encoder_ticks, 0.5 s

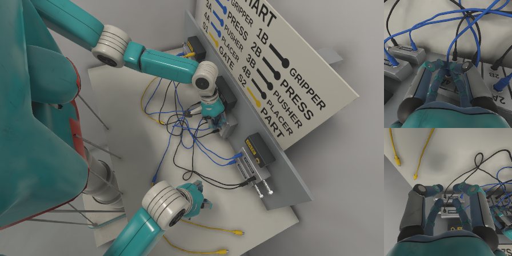R joints -10 22 -16 132 10 -91 -22, 334 -280 161, 44 1 -90, 63 71 31, 30, tips 0 -22 123, 22 0 123, 0 22 123, -22 0 123. L joints 45 -8 -30 53 27 -71 -4, 511 -62 131, 18 -34 -92, -69 63 -37, 6, tips 0 6 121, 8 0 122, 0 -13 124, -14 0 123. Torso joints 682. Base. Camera 237 -331 764, 26 40 -88, 91 -40 9
1935,2302,1866,3549,2157,1017,1803,30,0,-22,123,22,0,123,0,22,123,-22,0,123,2563,1957,1708,2654,2356,1240,2004,6,0,6,121,8,0,122,0,-13,124,-14,0,123,682,0,0,2048

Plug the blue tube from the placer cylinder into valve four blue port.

1937,2302,1866,3546,2158,1017,1802,30,0,-22,122,22,0,123,0,22,124,-22,0,123,2583,1957,1718,2627,2365,1250,1993,0,0,-6,113,-12,0,108,0,12,107,10,0,108,682,0,0,2048
